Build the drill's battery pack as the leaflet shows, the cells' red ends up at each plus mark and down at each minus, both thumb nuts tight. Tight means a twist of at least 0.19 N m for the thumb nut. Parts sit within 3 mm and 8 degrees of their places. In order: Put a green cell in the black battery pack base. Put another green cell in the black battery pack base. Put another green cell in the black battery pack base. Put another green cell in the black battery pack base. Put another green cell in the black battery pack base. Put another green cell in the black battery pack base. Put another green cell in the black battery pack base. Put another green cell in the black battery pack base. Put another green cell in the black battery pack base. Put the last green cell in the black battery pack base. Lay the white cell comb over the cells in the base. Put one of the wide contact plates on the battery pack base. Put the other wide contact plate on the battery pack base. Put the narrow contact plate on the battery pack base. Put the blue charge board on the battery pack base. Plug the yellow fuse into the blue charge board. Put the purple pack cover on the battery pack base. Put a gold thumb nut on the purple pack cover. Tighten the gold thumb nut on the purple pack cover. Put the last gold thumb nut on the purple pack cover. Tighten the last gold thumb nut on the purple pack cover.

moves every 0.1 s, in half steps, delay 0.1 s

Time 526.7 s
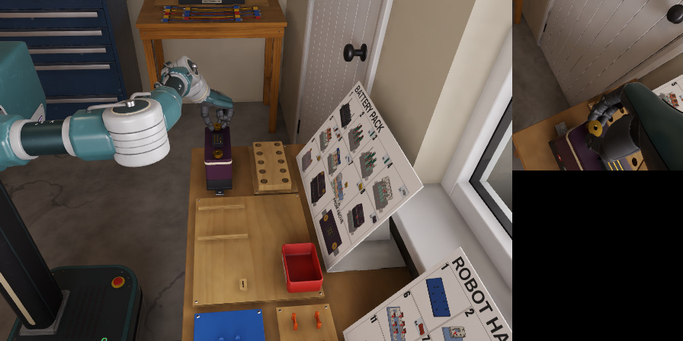C541 R472662484500600500578500563016t515530624i524561625m506563625r490541558l479540552e448600386

Rt502526490m500485493
Ri497485494r499501499
R498498501500504500500i497485494l500501499
R497498499500510500500
R497498499500514500500m499485494r500502499
R496498499500514500500
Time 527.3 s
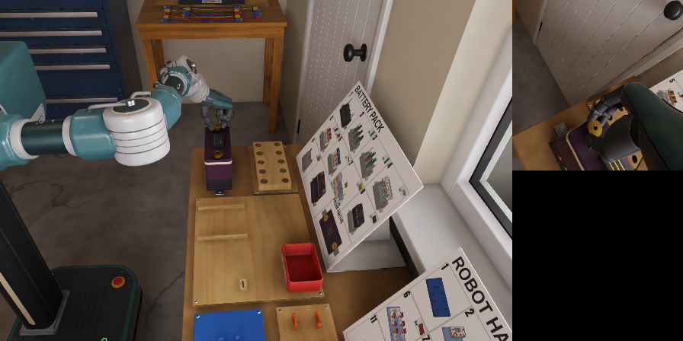C541 R472662484500600500581500558016t515530624i525560625m507562625r490542556l478542551e448600386

R496498499500514500500
R497498499500514500500e498492513
R497498499500514500500
R497498499498516501500t506526490m499485493
R497498499498516501500
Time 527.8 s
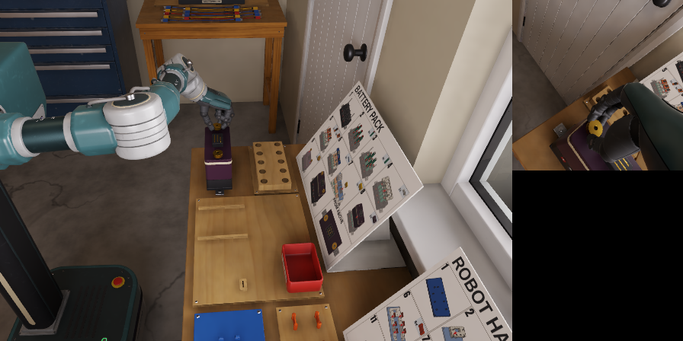C541 R472662484500600500588500547015t513531623i525560625m506563626r490543556l478542551e448598389

R497498499499514498500
R499498498499514498500
R499498496500516500500
R499498496500514500500t509526490i496485494
R499498498500510500500
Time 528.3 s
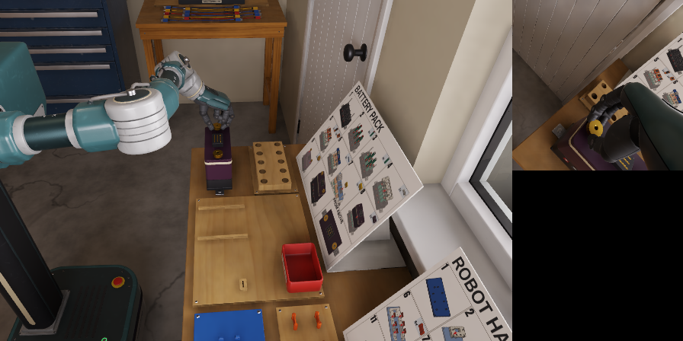C541 R471662484501600500594499535015t511531623i525559625m505563626r490543556l478542551e448598392

R499498498498508501500
R499500496498508501500
R499500496500506500500t511526490m500484493
R499500496500506500500
R499498498500506500500
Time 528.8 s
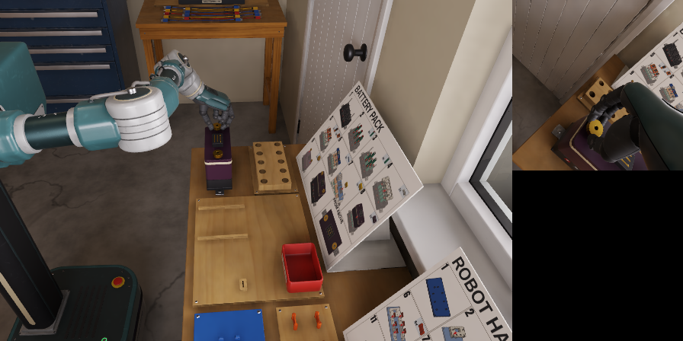C541 R472662484500600500595499531015t512531623i525559625m506562626r490543556l478542551e448598393

R497498499500506500500
R497498499500506500500
R497498499498506501500
R497498499498506501500
R497498499500506500500t511526490i496484494m500485493
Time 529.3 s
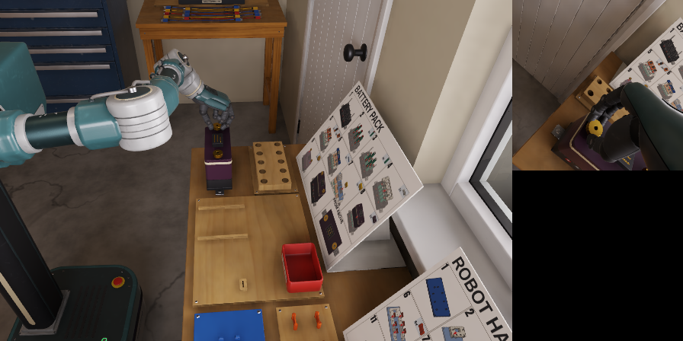C541 R472662484500600500596500526015t513531624i525559625m506562626r490543556l478542551e447598395

R499498496500508500500
hold
R497498499500506500500
R497498499500508500500
Rt511527489
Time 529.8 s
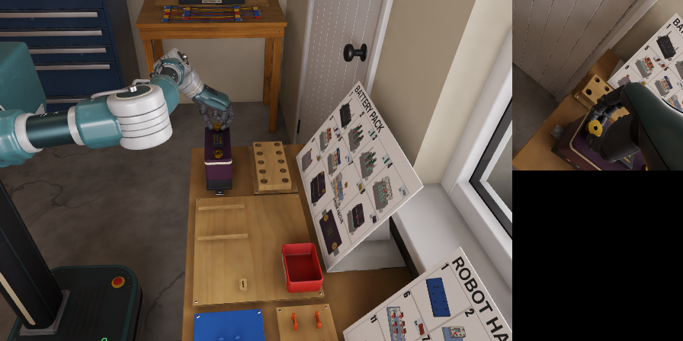C541 R472662484500600500598500522015t514531624i525560626m507562626r490543556l478542551e447598395

R497500499500506500500
R497500499500510500500
R497500499500512500500
R497500499500514500500
R497500499500516500500
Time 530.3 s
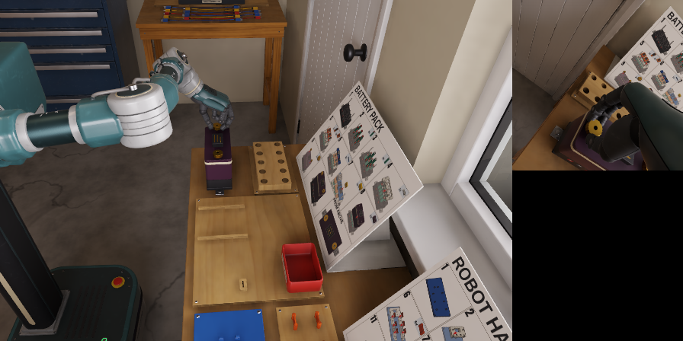C541 R472662484501600501599499514015t514531624i525560626m507562626r490543556l478542551e447599397

R497500499498516501500t512527489i495483493e498514513
R497500499498516501500
R497498499500516500500e500522513
R497498499500516500500
R497498497500514500500e500520511
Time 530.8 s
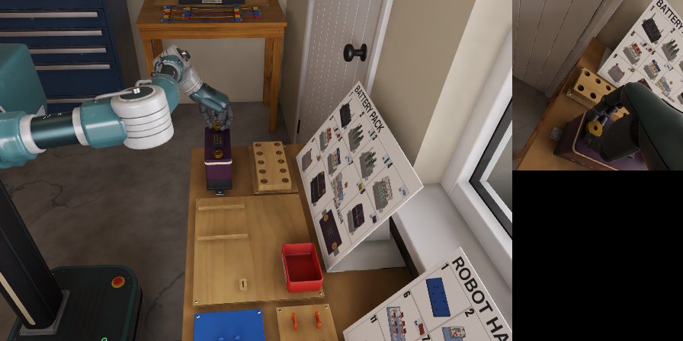C541 R472662484500600500600500500016t516530624i524560626m507562626r490543556l478542551e447602401

R497498497500510500500
R497498497500508500500
R497498499500508500500
R497498499500500500500
R497498499500496500500
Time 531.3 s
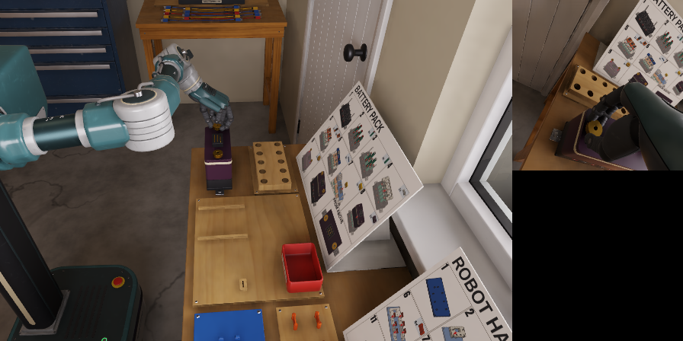C541 R472662484500600500600500495016t516530624i524560626m507562626r490543556l478542551e447604401

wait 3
Rt507522492i498486495m499488495
Rt503509498i499495498m500495498
Rt500499500i500501500m500501500
hold
Rt501498500i499502500m500502500
Rt501498500i499502500m500502500
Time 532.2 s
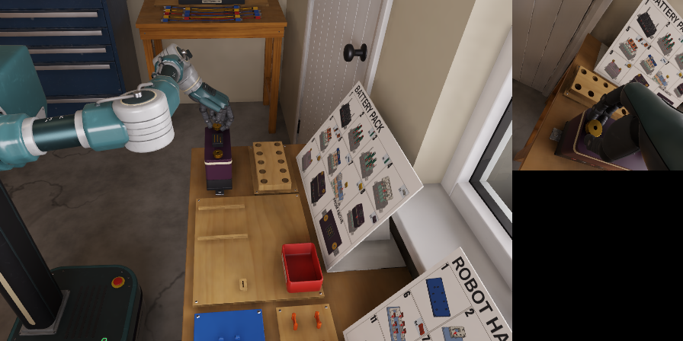C541 R472662484500600500600500496020t516528624i524563626m506564626r490543556l478542551e447604401

Rt501495500i499506500m500505500r500499501l500500501
Rt499492500i499511499m500509499r500498504l500498504
Rt499494500m500507499r500499503l501497504
Rt499497500i500505499m500504499r500498506l500499504
Ri501500500r500499504l500500502
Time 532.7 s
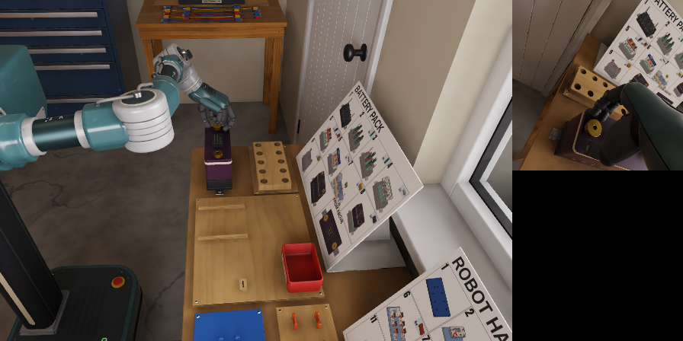C541 R472662484500600500600500496037t516521624i523574625m506573625r490542560l479539555e447604401

Rm500499500r500500504l500500502
Rr500500502
Ri500499500r500500502l500500502
Rr500500502
Rr500500502l500500502
hold
Rt499497500i500503500m500503500r500499501l501500501
R498490501t499492500i500508500m500509500l501500501
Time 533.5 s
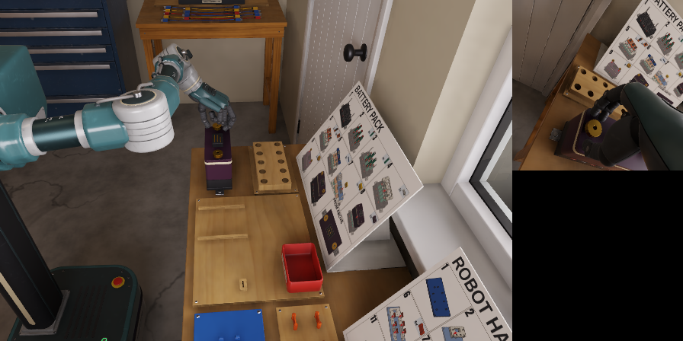C541 R472662484500600500600500496036t516521624i524572625m506572625r490541566l478539559e447604401

R498476501t499486500i500514500m500514500e501502497
R498462501t500483500i500517500m500517500
R497452499t500485500i500514500m500514500
R491442486m500509500
R481436471
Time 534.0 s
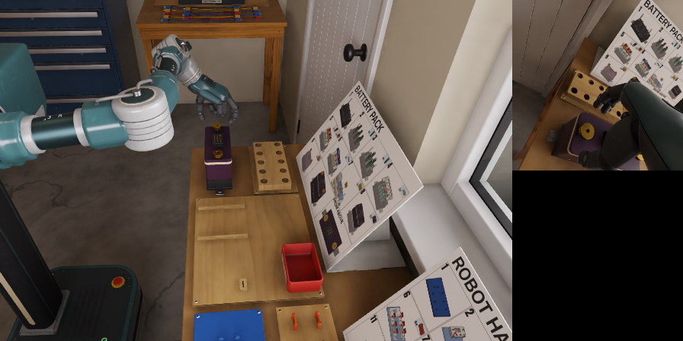C541 R472653483500600501600500496075t515502624i524592625m506592625r490540566l479539559e447601400

R471446455500496500500
R465460445500494500500e501474442
R462468437500494500500
R463470433498494501500
R464472434498494501500
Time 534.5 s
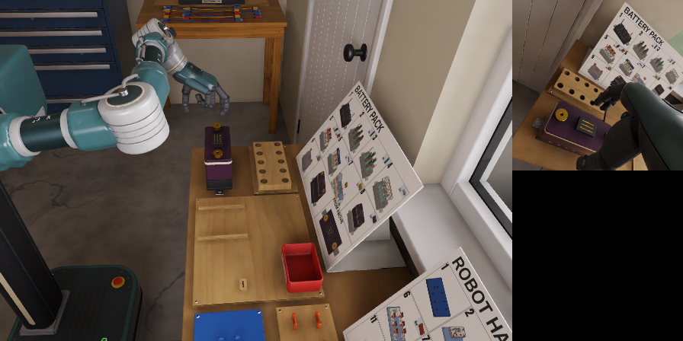C541 R463640469501600501600499500080t515499624i524594625m506594625r490540566l479539559e447594384

R462474437498494501500
R466476440498496501500
R470476447501496502500
R474480458501496502500e487488453
R478486468498496501500
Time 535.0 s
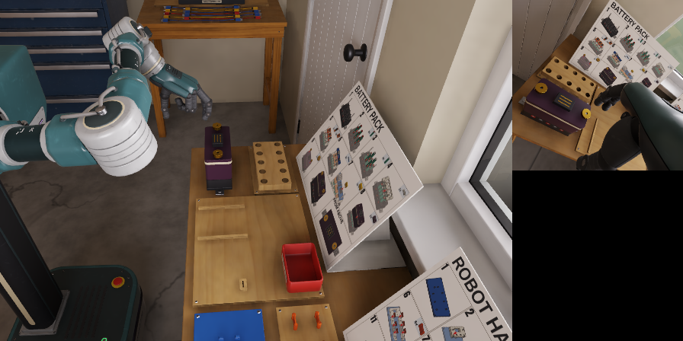C541 R455633453501600501600499505080t515499624i524594625m506594625r490540566l479539559e444591368

R484490480
R492494490
R497496497
hold
hold
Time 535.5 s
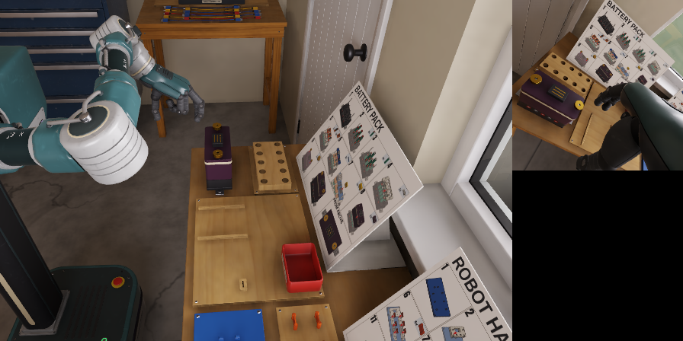C541 R452632448500600501600499506080t515499624i524594625m506594625r490540566l479539559e443590365

hold
hold
hold
hold
hold
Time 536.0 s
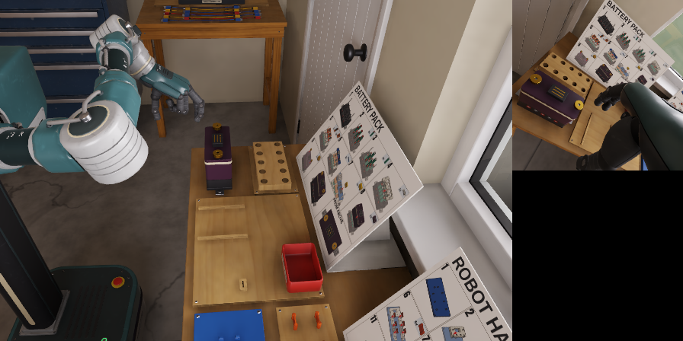C541 R452632448500600500600500506080t515499624i524594625m506594625r490540566l479539559e443590365

hold
hold
hold
hold
hold
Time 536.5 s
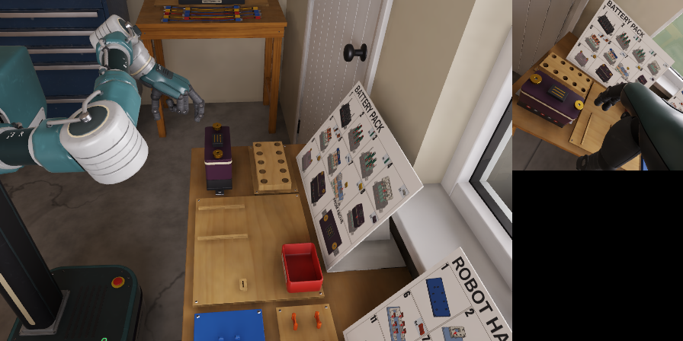C541 R452632448500600500600500506080t515499624i524594625m506594625r490540566l479539559e443590365

done
